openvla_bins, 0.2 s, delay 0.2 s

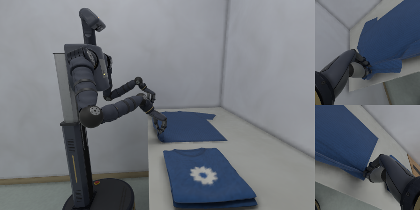R 15 152 986, 2 97 23, 100 -3 6, 0, tips 15 43 125, 21 51 126, 6 49 127, -12 47 122, -28 49 109. L -55 -20 1462, 2 97 23, -98 6 -19, 0, tips 14 -39 125, 20 -54 126, 1 -51 127, -13 -47 122, -28 -49 109. Base. Camera 447, -2 -97 -23

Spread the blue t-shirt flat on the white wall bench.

136 129 129 128 127 133 0 128 128 128 128 128 128 128 128 128 128 128 128 128 128 128 141 128 129 128 134 133 0 128 128 128 128 128 128 128 128 128 128 128 128 128 128 128 128 128 128
